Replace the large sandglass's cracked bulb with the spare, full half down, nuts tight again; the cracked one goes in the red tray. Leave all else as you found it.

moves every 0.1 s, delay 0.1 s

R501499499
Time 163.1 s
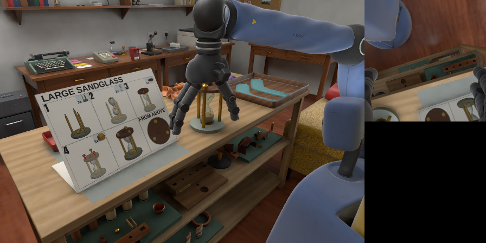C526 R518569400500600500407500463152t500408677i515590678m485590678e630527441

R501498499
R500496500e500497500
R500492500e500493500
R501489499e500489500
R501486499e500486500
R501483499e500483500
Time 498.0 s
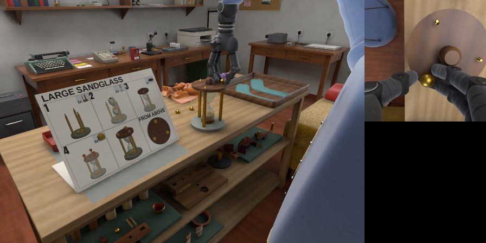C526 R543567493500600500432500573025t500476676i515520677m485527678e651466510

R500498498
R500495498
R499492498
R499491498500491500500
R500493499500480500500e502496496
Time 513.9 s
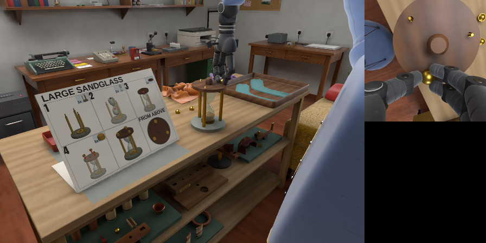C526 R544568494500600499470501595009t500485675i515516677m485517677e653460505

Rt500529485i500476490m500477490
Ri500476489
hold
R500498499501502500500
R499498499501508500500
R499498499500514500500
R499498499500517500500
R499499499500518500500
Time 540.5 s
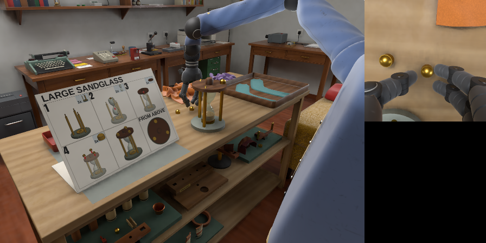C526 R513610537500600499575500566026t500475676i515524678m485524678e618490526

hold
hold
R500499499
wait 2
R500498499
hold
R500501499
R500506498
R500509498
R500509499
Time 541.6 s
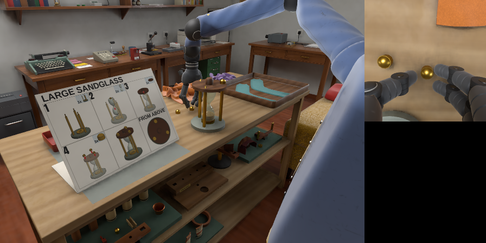C526 R513612537500600499575500566026t500475676i515524678m485524678e617491526

R500507499
R501505498
R501503498
R500501499
R500500499
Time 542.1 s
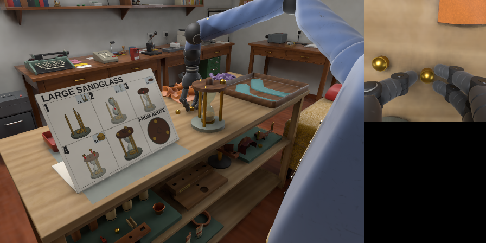C526 R513616537500600499575500566026t500475676i515524678m485524678e617493527

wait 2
Rt500505500i500495500m500495500
hold
Ri500495500m500495500
Rt500505500i500495500m500495500
Ri500495500m500495500
Rt500502500i500499500m500495500
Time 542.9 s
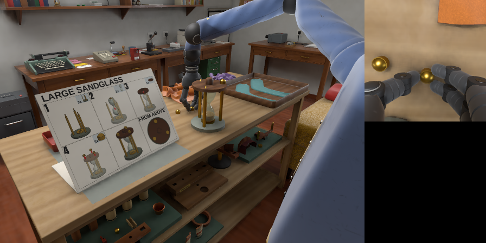C526 R513616537500600499575500566016t500480676i515519678m485519678e617493527

R500500499i500499499m500499499
Rt500506498i500495498m500496498
Rt500511496i500491497m500493497
Rt500513494i500489496m500490496
Ri500490497
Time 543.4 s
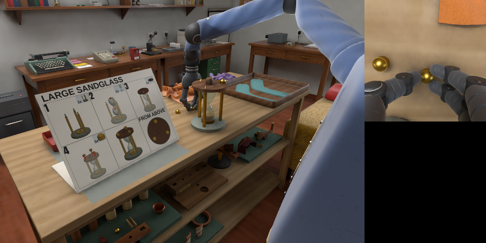C526 R513616537500600499575501566012t500482676i515517678m485516678e617493527

R500499499t500512495m500491497
R500497499
R500495499
R501493498
R501491498
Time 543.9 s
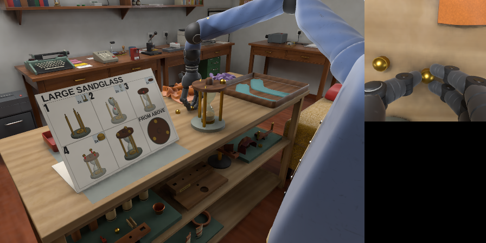C526 R513615537500600499575500566011t500483676i515517678m485516678e617493527

R500489499
R500490499
R500494499
hold
hold
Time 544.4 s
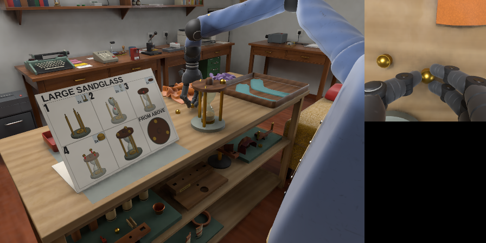C526 R514612537500600499575500566011t500483676i515517678m485516678e618491527

hold
R499488498500498500500
R499477498500495500500
R500464497501491500500
R501457496501488500500
R500452495500486500500e503475485
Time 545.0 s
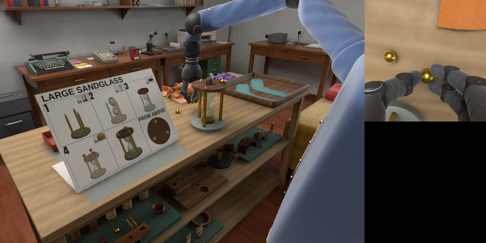C526 R513604537500600500570500572011t500483676i515517678m485516678e619487524

R499453494500486499500
R500453493500485499500
R501454492500484500500
R502454489500482500500
R502455485500480499500e501474480
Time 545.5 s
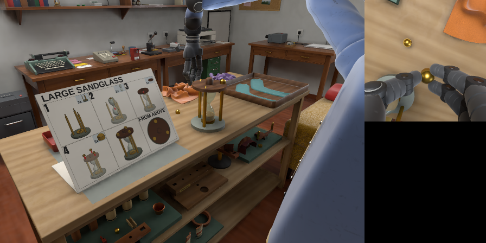C526 R514579534499600500548500588011t500483676i515517678m485516678e622473516

R502459477500477499500
R505466469500474499500
R509477463500474499500
R512485460500475500500
R513493462499480500500
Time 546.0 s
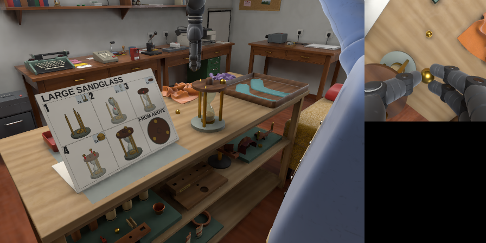C526 R516560521500600500506500600011t500483676i515517678m485516678e626461506

R512499466499485499500e511495496
R508506474499488499500
R506510480499490500500
R504511489499494500500
R502509495
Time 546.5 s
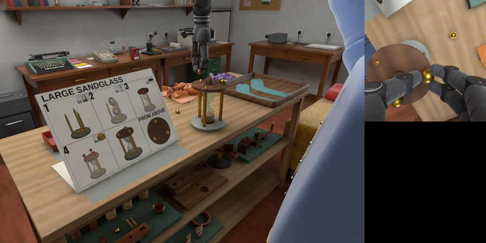C526 R521561505500600500477500597011t500483676i515517678m485516678e632458504

R500505497
R500501498500500500500
hold
hold
R499500499t500511496i500490496
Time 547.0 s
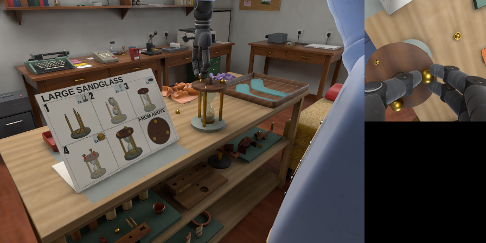C526 R522564504500600500475500597011t500483676i515517678m485516678e632459505

R498502499
R498503498
R499503498
R500503498
R501502498
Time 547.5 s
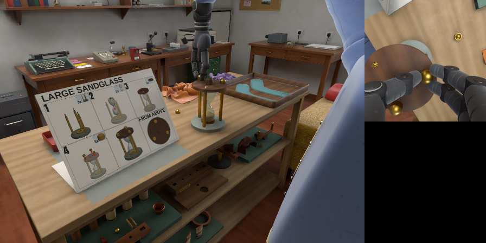C526 R521566504500600500475500597011t500482676i515516678m485515678e631460506

R500502499
R500501498
hold
hold
R499500498500504500500t500513495i500488496m500490496
R499500498500508500500t500515494i500487495m500488495
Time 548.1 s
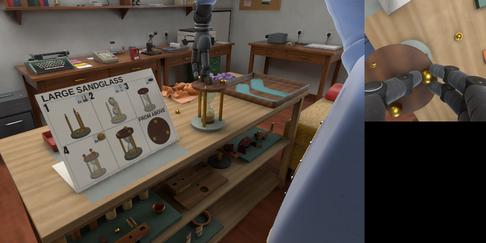C526 R522567504500600500475500597011t500483676i515516678m485516678e631461507

R499500498500513500500
R500501498500517500500e500504503
R499501498500522500500
R499500498500526500500
R499500499500531500500
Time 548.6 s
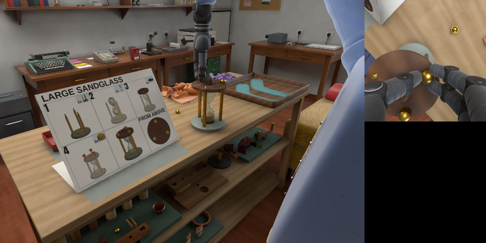C526 R521567504500600499501501600010t500483676i515516678m485516678e631462507

R499500499500535500500
R499500499501537500500e498507506
R498500499501537500500e498498498
R499500499500537500500e498493494
R499500499500537500500
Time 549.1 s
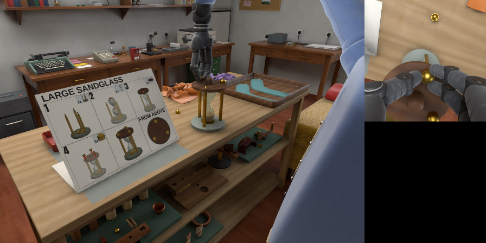C526 R521567504500600500560500580010t500483676i515516678m485516678e630464509

R499500499500537500500
R499500499500537500500e499508507
R499500499500537500500e499504503
R499499499500537500500e499495496
R500499499500537500500e500496496
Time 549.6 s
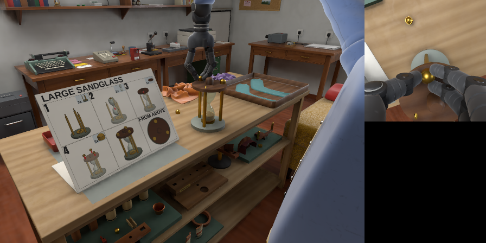C526 R521567505500600500597500524010t500483676i515516678m485516678e630464509

R500499499500537500500
R500500499500537500500
R500500499500537500500e499507507
R500500499500536500500e499498499
R500500498500537500500e500494495
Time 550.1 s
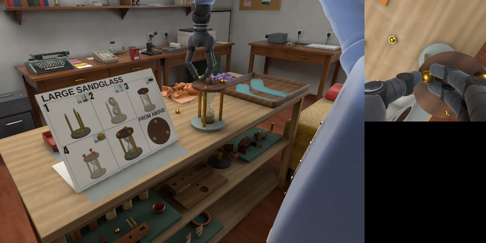C526 R521567505500600500591500458010t500483676i515516678m485516678e630465510

R500500498500537500500
R500499499500537500500e500506505
R501500499500537500500
R501500498500537500500e500505504
R500500498500536500500e500495496
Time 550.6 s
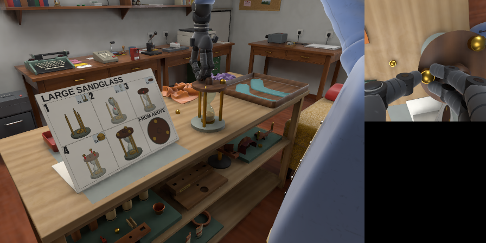C526 R521567505499600500543500410010t500483676i515516678m485515677e630465510

R500500498500536500500e499495496
R500500498500537500500
R500500499500537500500
R501500498500537500500e501509507
R501500498500537500500e501499499
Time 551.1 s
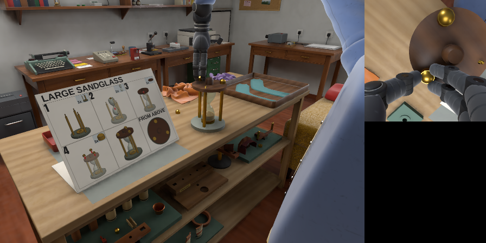C526 R522567505500600500477500403010t500483676i515516678m485515677e630464510

R501499498500537500500e501494495
R501499498500537500500
R501500498500537500500e501506505
R500500498500537500500
R500499497500536500500e501505504
